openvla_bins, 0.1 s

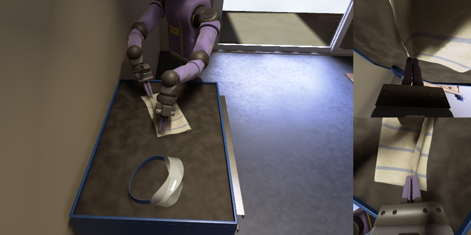R -116 -105 1099, 34 93 14, -83 37 -42, 2. L -53 38 937, -18 96 21, 97 14 20, 2. Camera 1640, 1 -75 -67

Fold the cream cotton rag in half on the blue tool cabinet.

127 128 128 128 128 128 0 127 129 127 128 128 128 2
